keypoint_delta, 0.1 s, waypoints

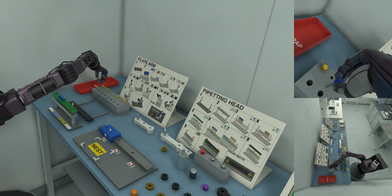R -238 672 1510, 0 100 1, 68 -1 74, 8, tips 13 29 105, 21 48 106, 5 49 105, -8 34 53, -18 33 48. Base. Camera 800, 3 45 89, 100 -7 0

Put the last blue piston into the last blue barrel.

R492498492504500506494500495t500504499i499498500m500498499r500500500l500500500 B500500500
